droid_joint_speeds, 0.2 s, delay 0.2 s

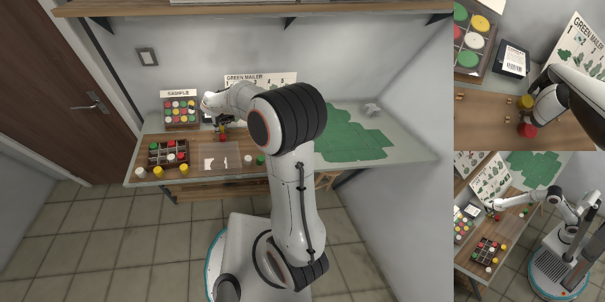R joints -35 26 99 -56 41 67, 643 321 59, -1 0 -100, 99 -15 -1, 33, tips 21 29 176, 21 105 178, 9 62 105, -14 57 93, -30 56 84. Torso joints 480. Camera 14 171 697, 58 10 -81, 18 -98 0

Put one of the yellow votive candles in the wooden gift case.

[0.00, 0.00, 0.00, 0.00, 0.00, 0.00, 0.86, 0.000, 0.047, 0.000, 0.000, -0.049, 0.000, 0.000, 0.000, 0.000, 0.000, 0.000, 0.000, 0.000, 0.000, 0.000, 0.000]
